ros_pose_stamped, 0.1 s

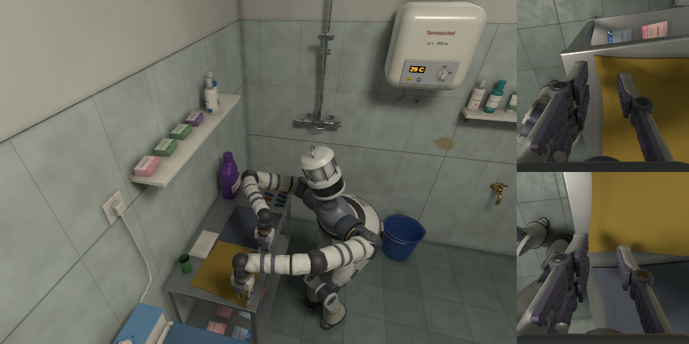R 388 -77 765, 2 -2 -100, 62 -78 3, 29. L 576 85 764, 0 -2 -100, 62 -78 1, 29. Camera 829 726 1895, -38 -72 -59, -87 49 -3
right_pose: {position: {x: 0.3876, y: -0.0774, z: 0.7646}, orientation: {x: 0.944, y: 0.330, z: 0.008, w: 0.013}}
right_gripper: {position: 0.0285}
left_pose: {position: {x: 0.5762, y: 0.0850, z: 0.7640}, orientation: {x: 0.945, y: 0.328, z: -0.005, w: 0.007}}
left_gripper: {position: 0.0291}

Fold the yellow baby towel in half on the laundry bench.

right_pose: {position: {x: 0.3876, y: -0.0736, z: 0.7620}, orientation: {x: 0.942, y: 0.335, z: 0.006, w: 0.008}}
left_pose: {position: {x: 0.5809, y: 0.0824, z: 0.7616}, orientation: {x: 0.943, y: 0.332, z: 0.000, w: 0.010}}
